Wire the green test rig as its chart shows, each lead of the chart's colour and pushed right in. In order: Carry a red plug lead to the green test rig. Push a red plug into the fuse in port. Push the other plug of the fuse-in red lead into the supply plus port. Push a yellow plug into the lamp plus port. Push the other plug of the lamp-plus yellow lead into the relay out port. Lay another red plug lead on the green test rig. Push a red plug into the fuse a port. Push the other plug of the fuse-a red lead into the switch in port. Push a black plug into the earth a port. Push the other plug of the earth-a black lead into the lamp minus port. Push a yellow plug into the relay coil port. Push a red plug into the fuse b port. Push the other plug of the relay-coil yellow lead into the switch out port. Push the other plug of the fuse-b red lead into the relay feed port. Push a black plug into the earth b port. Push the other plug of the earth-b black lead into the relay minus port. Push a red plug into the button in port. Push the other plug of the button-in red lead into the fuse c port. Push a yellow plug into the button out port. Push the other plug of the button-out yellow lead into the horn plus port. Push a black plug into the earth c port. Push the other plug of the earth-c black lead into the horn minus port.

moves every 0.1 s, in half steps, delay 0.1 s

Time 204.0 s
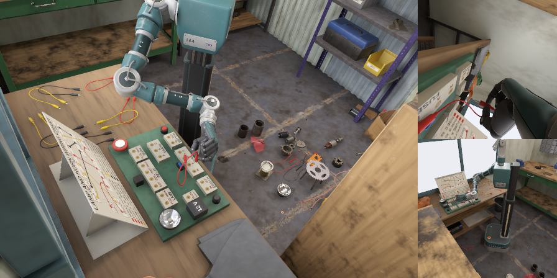C548 R517718425437530428574496433000t518535606i519556608m506546562r490543556l478542550e449686483

hold
hold
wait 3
R501504504498502501500
R502512506
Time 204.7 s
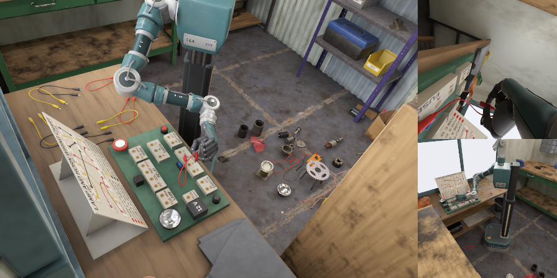C548 R517718425437530428574496433000t518535606i519556608m506546562r490543556l478542550e449686483

R504522505
R503530503497500499500
R501534504496500499500
R501534502496502499500
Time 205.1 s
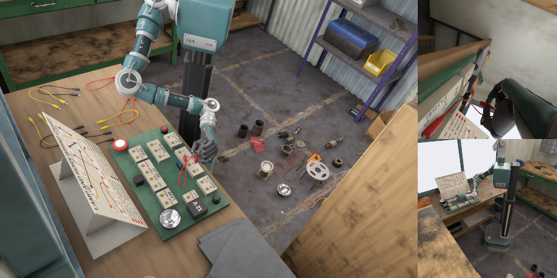C548 R517722426437529428574495433000t518535606i519556608m506546562r490543556l478542550e450688485

R501534504496502499500
R503532503e510512505
R503526503497500499500
R503518501497500499500
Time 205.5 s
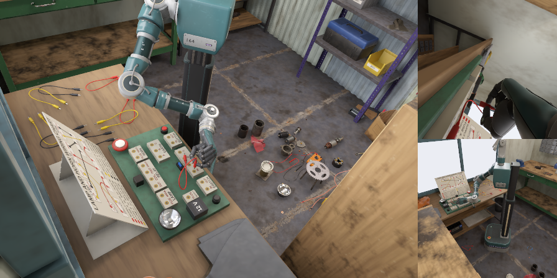C548 R517729426436528428573493432000t518535606i519556608m506546562r490543556l478542550e452691487

R501512502
hold
hold
R503498501
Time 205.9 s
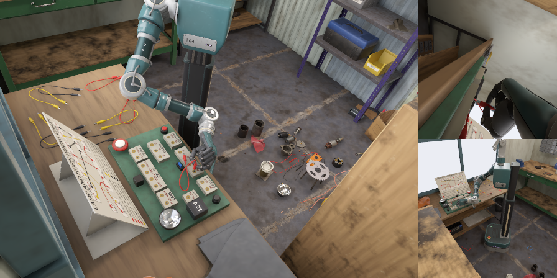C548 R517732426436527428573492432000t518535606i519556608m506546562r490543556l478542550e453693487

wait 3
R500500500
R500504500
R498506501
hold
R501502502
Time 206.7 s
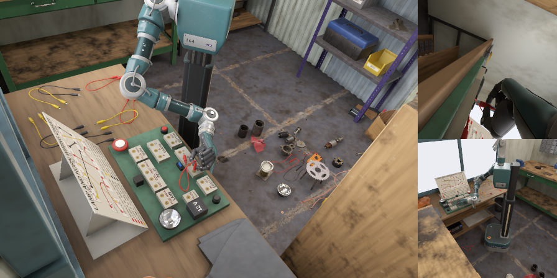C548 R517732426436527428573492432000t518535606i519556608m506546562r490543556l478542550e453693487

hold
hold
R501502502
hold
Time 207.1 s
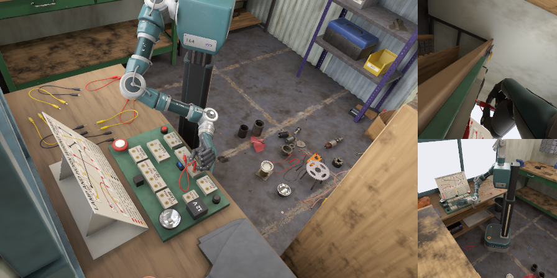C548 R517733426436527428573492432000t518535606i519556608m506546562r490543556l478542550e453693487

R503502501
R503500501
Rt501506497i501493496
hold
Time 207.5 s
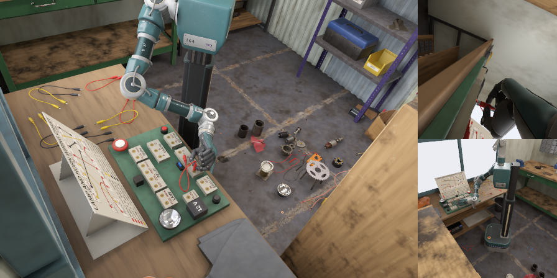C548 R517733426436527428573492432000t517535606i519556608m506546562r490543556l478542550e453693488

hold
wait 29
R501502502
hold
hold
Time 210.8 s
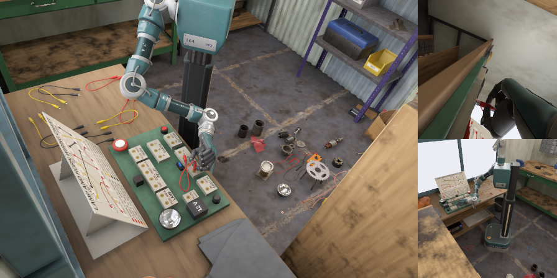C548 R517733426436527428573491432000t517535606i519556608m506546562r490543556l478542550e453693488

R503502501t502508496i502492495
Rt502510495i502490494
Rt502511494i502489493
Rt503512493i503488492
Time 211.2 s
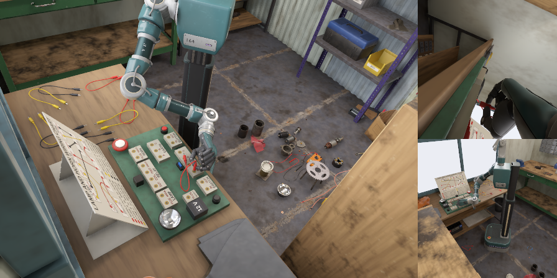C548 R517733426436527428573491432000t517535606i519556608m506546562r490543556l478542550e453693488

R501502502t503514492i502486491
Rt502512493i500488492
Rt502511494i502490493
Rt502513493i502489493
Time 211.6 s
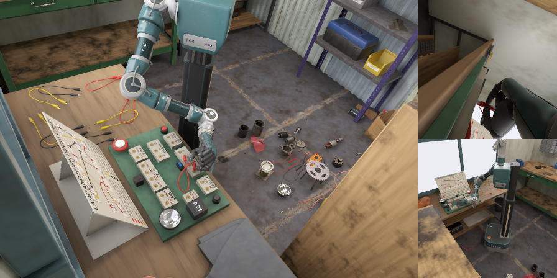C548 R517733426436527428573492432000t518535606i519555608m506546562r490543556l478542550e453693488

Rt503514492i503487492
Rt502513493i502488492
Rt502511494i500489493
Rt502510495i502491494
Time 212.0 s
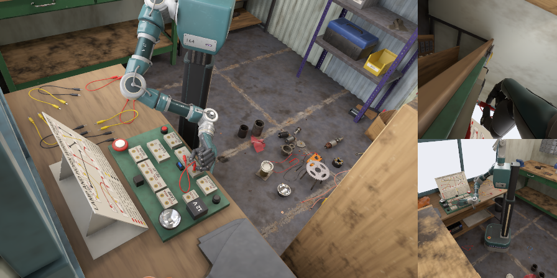C548 R517733426436527428573492432000t518535606i519555608m506546562r490543556l478542550e453693488

R503498501t502511494i502490493
Rt501510495i501491494
Rt502511494i502490493
R503500501t502513493i503488492
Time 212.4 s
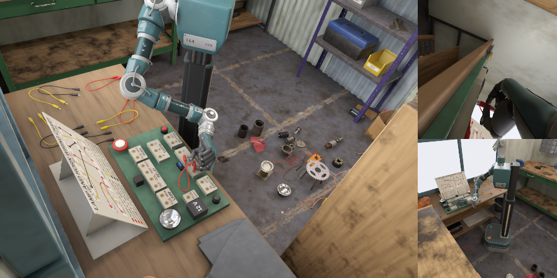C548 R517733426436527428573492432000t518535606i519555608m506546562r490543556l478542550e453693488

Rt502509496i502492495
Rt501508497i501493496
Rt502510495i502491494
R501502502t501507497i501494496
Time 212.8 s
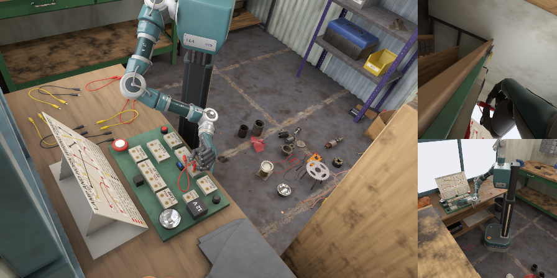C548 R517733426436527428573492432000t518535606i519555608m506546562r490543556l478542550e453693488

R501504502
R500504500
hold
R501502502t502508496i502493496
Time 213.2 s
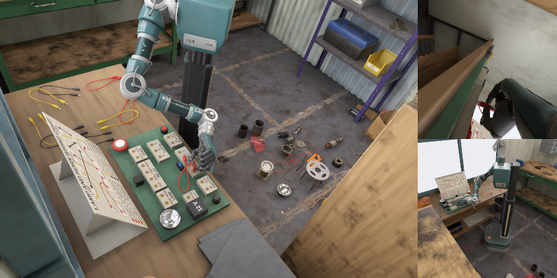C548 R517734426436527428573492432001t518535606i519555608m506546562r490543556l478542550e453693488

Rt502509496i502491495
Rt502511495i502490494
Rt502512494i502489493
Rt502513493i501487492
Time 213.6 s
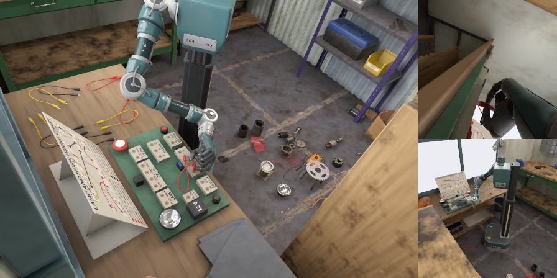C548 R517734426436527428573491432000t518535607i520555608m506546562r490543556l478542550e453693488

Rt502512493i502488492
Rt503514492
Rt502515491i502486490
hold
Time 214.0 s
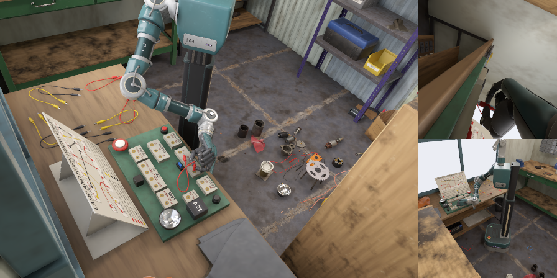C548 R517734426436527428573491432000t519535607i521556608m506546562r490543556l478542550e453693488

Rt502514492i501486491
Rt502510495i501490494
Rt502507497i501493496
R500502500
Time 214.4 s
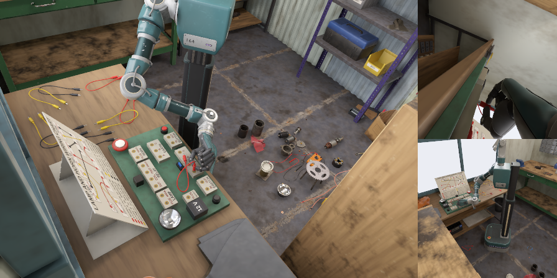C548 R517734427436527428573492432000t518535607i519555608m506546562r490543556l478542550e453694488

Ri501494496
R500504500t502508496i501493496
Rt502510495i502491495
R503500501t502511494i502490494
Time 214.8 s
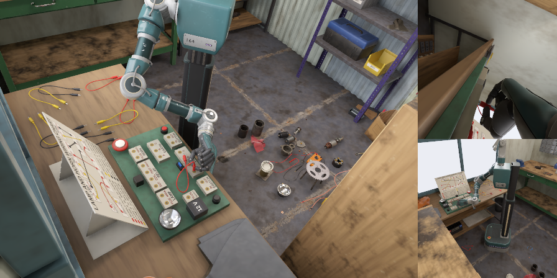C548 R517734426436527428573491432000t518535607i519556608m506546562r490543556l478542550e453694488

Rt502513493i502488492
hold
hold
hold
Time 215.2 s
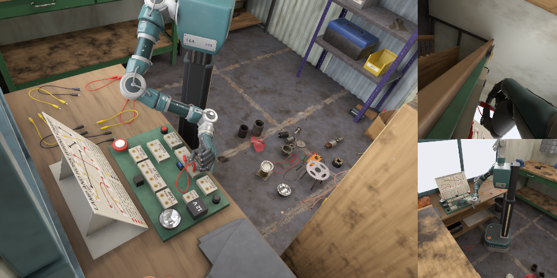C548 R517734426436527428573492432000t518535607i519556608m506546562r490543556l478542550e453694488

hold
Rt502512493
R501500502t502508496i501493496r500500499
R501502502t502507496
hold
R503502501t502508496
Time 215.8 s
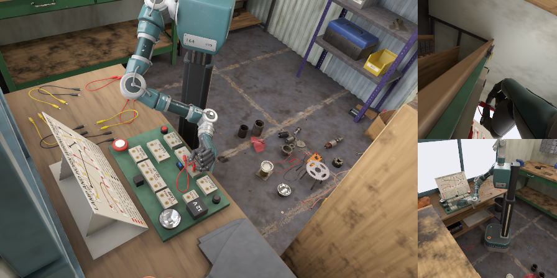C548 R517734426436527428573492432001t518535607i519556608m506546562r490543555l478542550e453694488

Rt502509495i501491495
Rt502511494i502490494
Rt502512493i502489493
Rt503514492i503488492
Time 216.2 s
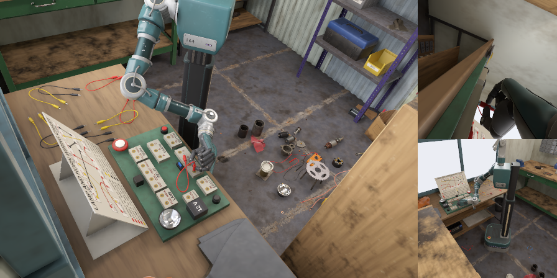C548 R517734426436527428573492432000t518535606i520556608m506546562r490543555l478542550e453694488

Rt502515492i500485490
Rt500508496i499492496
Rt500504499i501495498
Rt499500503i499500502m500498512r500497511l501497509
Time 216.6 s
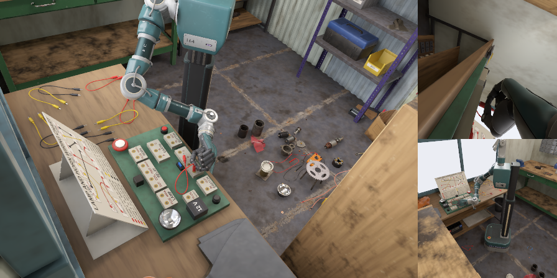C548 R517734427436527428573492432000t518541604i520551606m506546562r490543555l478542550e453694488

Rt499502503
hold
R497500499t501500500i500498499r500500502
Rt501506496i502492495m500500499r500500498l500501499
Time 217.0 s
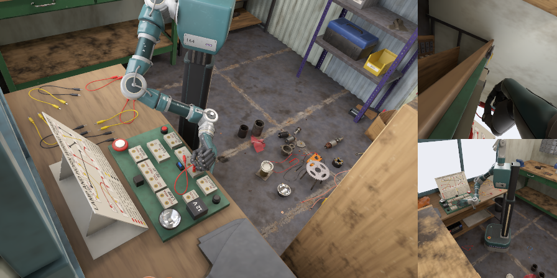C548 R518734427436527428573492432000t517542606i519552608m507543574r490540566l479539559e453694488

Rt502511493i503487492m500500497r500500497l500500497
Rt502513492i503486491m500500497r500500497l501500497
Rm500500497r500500497l501500497
R501500502m500500497r500500497
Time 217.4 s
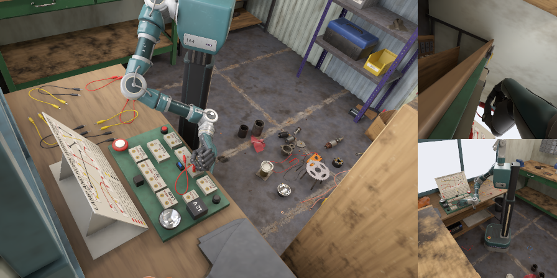C548 R517734427436527428573492432000t517541605i519551607m507543570r490540562l480539556e453694488

Rm500500497r500500497l500500498
Rm500500497r500500497l500500498
Rm500500497l500501498
R501500502m500500497r500501497l500501498
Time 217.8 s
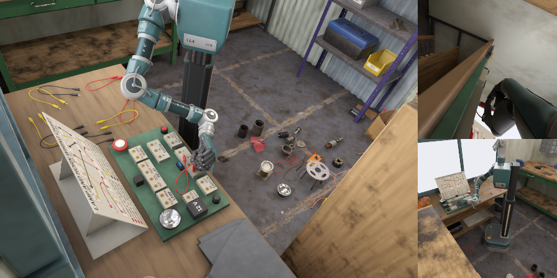C548 R517735427436527428573492432000t517541605i519551607m507543567r490540559l479539553e453694488

Rm500500497
Rm500501498l500501499
Rr499501499
Rm500501499
Rt502510494i502490493m500501500r500501500
Rt501501499i500499497m500498503r500499504l500500503
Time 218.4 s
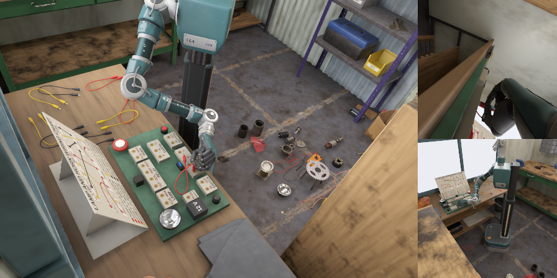C548 R517735427436527428573492432000t517541605i519551607m507545563r490541557l479541551e453694488

Rt500492502i498510500m499499509l501499507
Rt500489501i498513500m499499509r500499508l500499505
Rm500500505
R503498501i499505501m500500502l500500502
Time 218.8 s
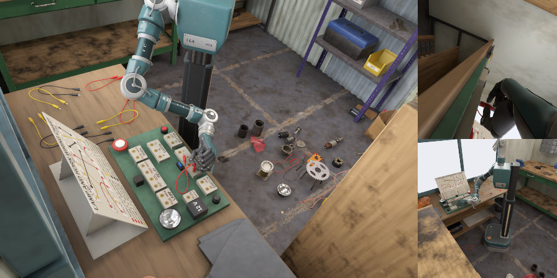C548 R517735427436527428573492432004t517533606i518561607m506543572r490540563l479540557e453694488

Rm500500502
hold
R500500500l500499501
R497500497
R494498494
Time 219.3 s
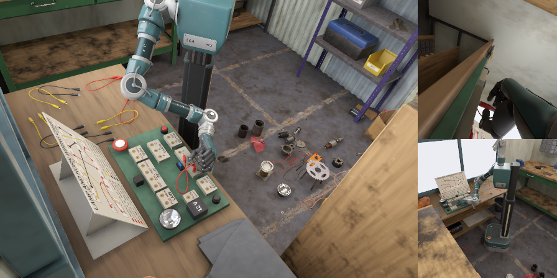C548 R517735427436527428573492432008t517531606i518564608m506543574r490540566l479539559e453694488

R494498496
R497498497
R497498499
R497496497
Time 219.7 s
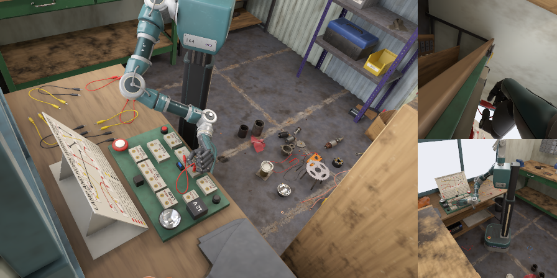C548 R516734425436527428573492432008t517531606i518564608m506543574r490540566l479539559e452693488

R497496497
R499498496
R499498498
hold
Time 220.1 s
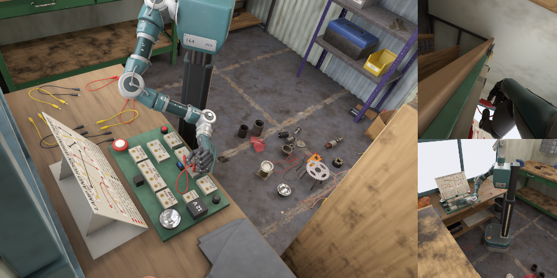C548 R515734425436527428573492432008t517531606i518564608m506543574r490540566l479539559e451693488

hold
hold
hold
hold
hold
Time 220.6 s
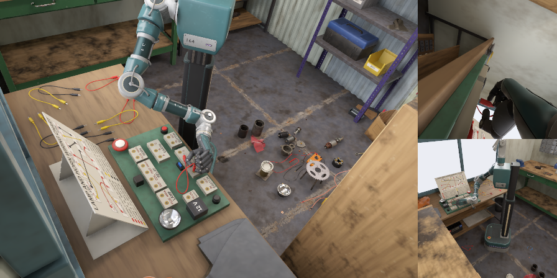C548 R515734424436527428573492432008t517531606i518564608m506543574r490540566l479539559e451693488

hold
R503500503
R506500504
R506500506
R506500504
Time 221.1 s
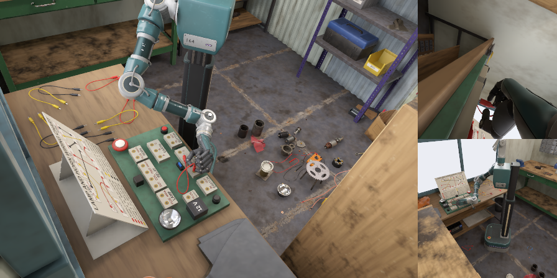C548 R515734425436527428573492432008t517531606i518564608m506543574r490540566l479539559e452693488

hold
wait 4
Rt500505501i501495500
hold
Rt500504500i501495500
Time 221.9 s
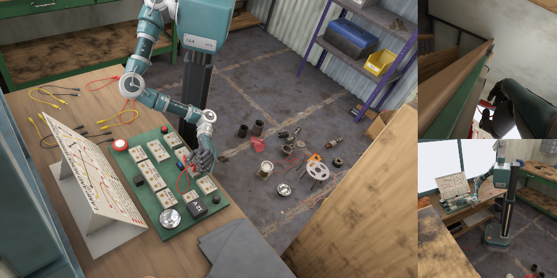C548 R516734425436527428573492432004t517533607i518562608m506543574r490540566l479539559e452693488

Ri500495500
Rt500497499i500499499
Rt501501498i501496497m500500499r500500499l500500499
Rt501506496i502493495m500500497r500500497l501500497
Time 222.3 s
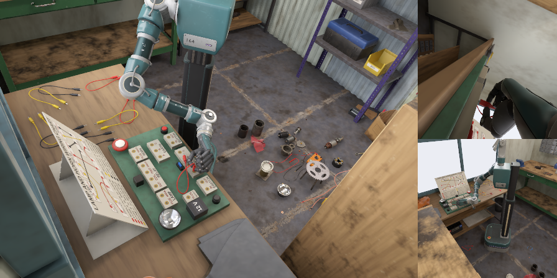C548 R516734425436527428573492432003t517533606i518559608m506543574r490540566l479539559e452693488

Rt501509495i502491495
Ri501492496m500500497r500500497l501501497
Rt501509496i501491496m500500497r500500497l501501497
R501500504m500500497
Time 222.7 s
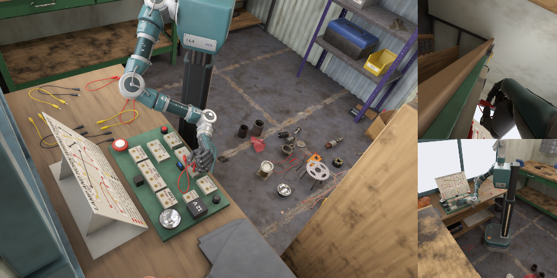C548 R516734425436527428573492432000t518535605i520557606m506543571r490540563l479539556e452693488

Ri501490496m500500497r500500497l500500498
Rm500500497l500500498
Rm500500497r500501497l500500498
hold
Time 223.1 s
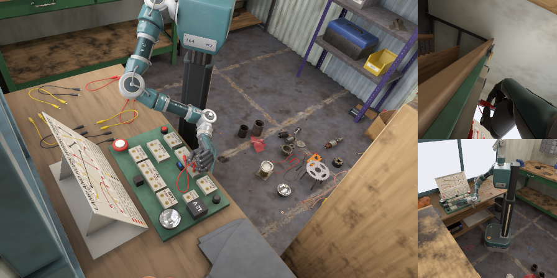C548 R516734425436527428573492432000t518535605i519556607m506543567r490540559l479540553e452693488

Rm500501498l500501499
R503500501m500501498r499501499
hold
R503502503
R504502505m500501499r500501499l500501499
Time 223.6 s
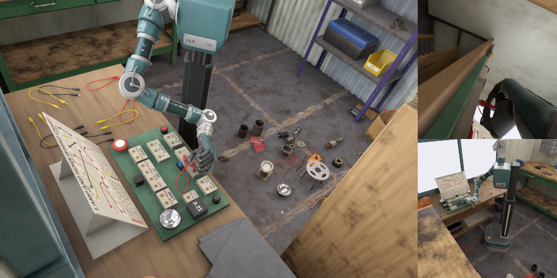C548 R516734425436527428573492432000t518535605i519556608m506544563r490541557l479541552e452693488

hold
hold
hold
hold
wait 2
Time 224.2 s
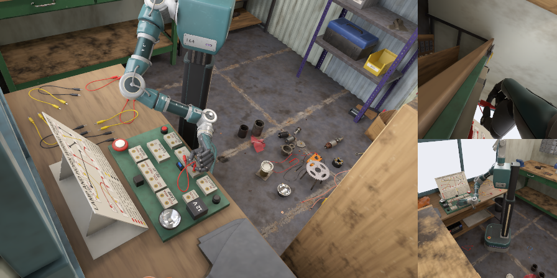C548 R516734426436527428573491432001t518535605i519556608m506545562r490542556l478542551e452694488

hold
R503502501
R503504501
hold
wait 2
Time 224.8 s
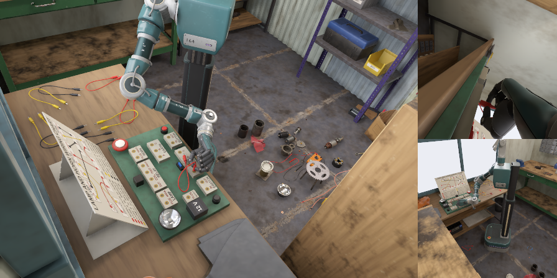C548 R516734426436527428573491432000t518535605i519556608m506545562r490542556l478542551e452694488

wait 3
R501502504
Rt501509496i502490494r500501499
R501504504
hold
hold
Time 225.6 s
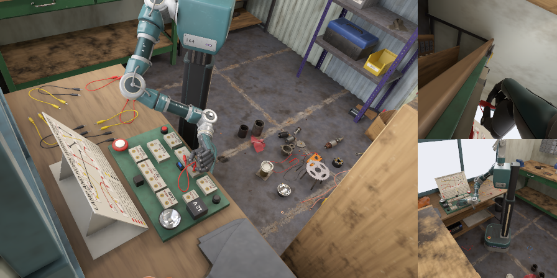C548 R516734426436527428573491432000t517535605i519556608m506545562r490543556l478542551e453694488

hold
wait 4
R501504502
hold
hold
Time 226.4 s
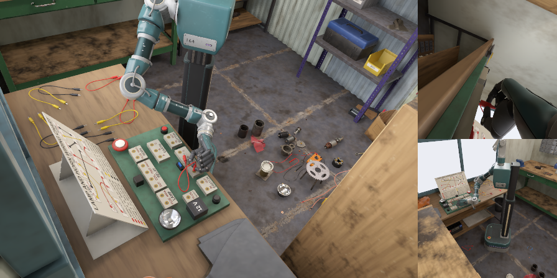C548 R516734426436527428573491432000t517535605i519556608m506545562r490543556l478542551e453694488

hold
R501504502
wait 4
R501506502
R501508502
hold
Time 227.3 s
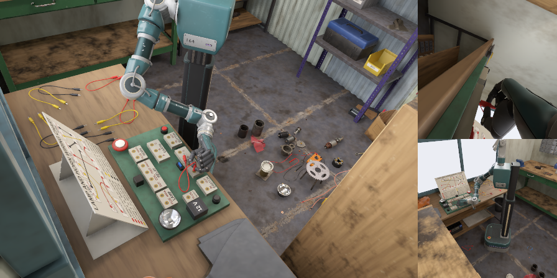C548 R516735426436527428573491432000t517535605i519556608m506545562r490543556l478542551e453694489

R501508504
hold
hold
hold
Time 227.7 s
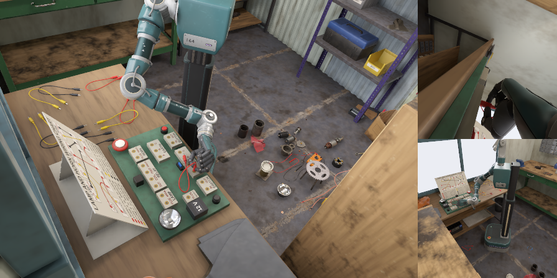C548 R517735426436527428573491432000t516535605i519556608m506545562r490543556l478542551e453694489

hold
Rt503508497
hold
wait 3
R501508504
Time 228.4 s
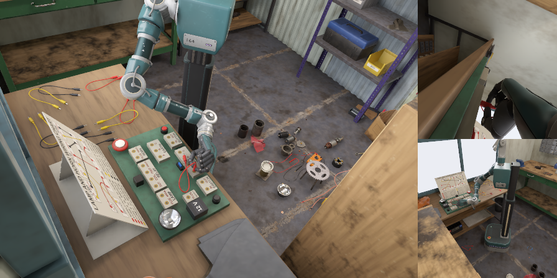C548 R517735426436527428573491432001t516535606i519556608m506545562r490543556l478542551e453694489

hold
Rt504509496
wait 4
R501508502t504512494i503487491
Rt504513494i503486491
R500508500t504515493i503485490
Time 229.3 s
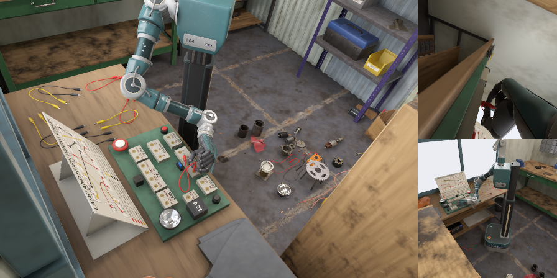C548 R517735426436527428573491432000t516535606i519556607m506545562r490543556l478542551e453694489

Ri503486491
hold
hold
hold
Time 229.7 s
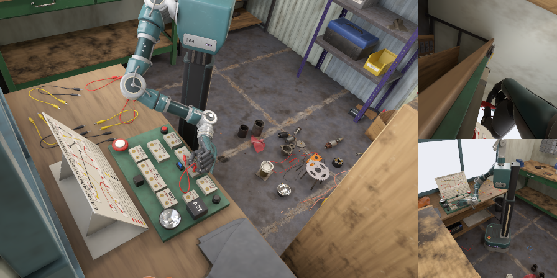C548 R517735425436527428573491432000t516536606i519556607m506545562r490543556l478542551e453694489

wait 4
R499508503
hold
R498510501
Rt506514493
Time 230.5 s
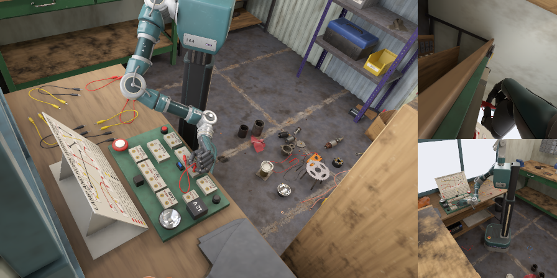C548 R516735425436527428573491432000t516536606i519556607m506545562r490543556l478542551e453694489

R499510503
hold
hold
hold
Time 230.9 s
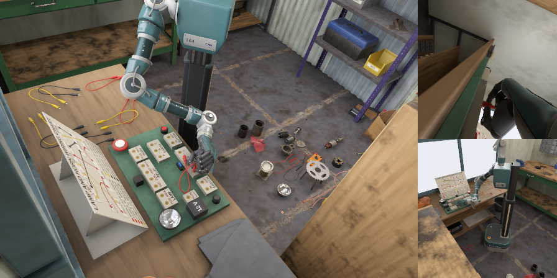C548 R516736425436528428573491432000t517536605i519556607m506545562r490543556l478542551e453694489

R499506503
hold
hold
hold
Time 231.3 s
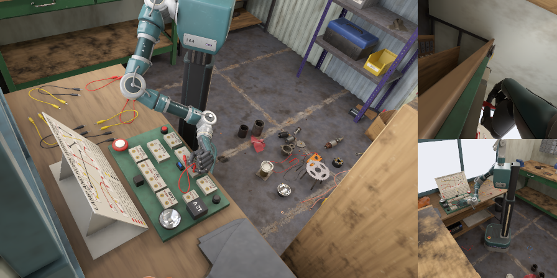C548 R516736425436528428573491432000t517536606i519556607m506545562r490543556l478542551e453695489

R499504503
R499502503
R499500503
R501498502
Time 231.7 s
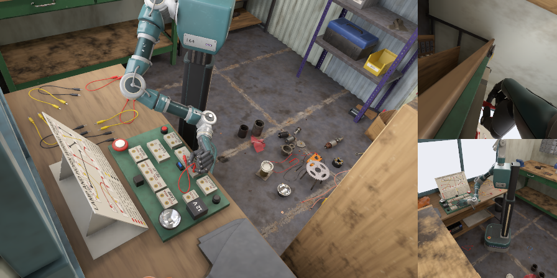C548 R516736425436528428573491432000t518536606i519556607m506545562r490543556l478542551e453695489

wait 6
R501498502
R501496502
hold
R503496501
